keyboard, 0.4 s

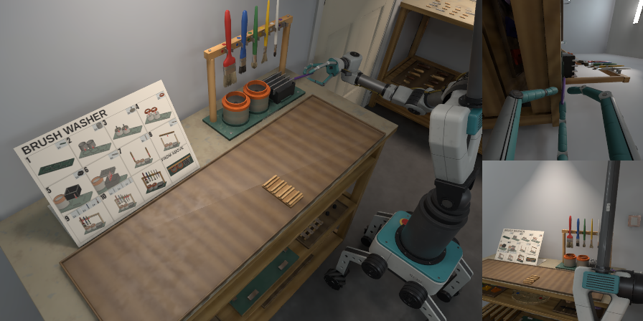R 310 852 1356, -81 -10 -58, -23 -85 47, 24, tips 0 -19 200, 16 9 200, -16 9 200. Base. Camera 851, 1 72 70, 100 -2 0

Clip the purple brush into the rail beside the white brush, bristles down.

> a1 s1
